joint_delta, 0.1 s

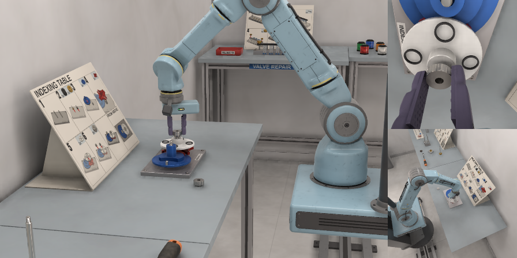R joints -10 28 -10 107 -7 53 52, 541 18 892, 0 0 -100, 94 35 0, 27. Torso joints 431. Base. Camera 82 1655 1387, 23 -93 -28, -97 -23 -2

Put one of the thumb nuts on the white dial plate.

R452507424499556503722492 B500500500
